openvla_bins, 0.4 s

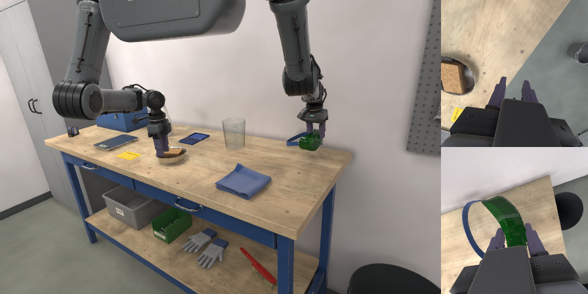R 435 -56 1215, 23 84 49, 70 21 -68, 45. L -233 15 1081, 8 93 37, -25 38 -89, 35. Base. Camera 528, -8 -93 -37

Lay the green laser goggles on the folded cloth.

80 129 89 128 128 128 110 128 128 128 128 128 128 96 128 128 128
